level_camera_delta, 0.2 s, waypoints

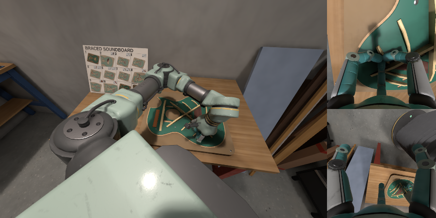R 428 310 -72, 0 100 0, -91 0 42, 142, tips 0 -82 147, 71 41 147, -71 41 147. L 171 500 259, -10 99 13, -63 -16 76, 1, tips 0 11 133, 7 -3 131, -6 -4 131. Base. Head 45 50. Camera 530, 0 77 64, 100 0 0

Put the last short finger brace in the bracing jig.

R500500500i500500500m500500500 L500501500500500500499t500497498i498500499m502501499 B500500500
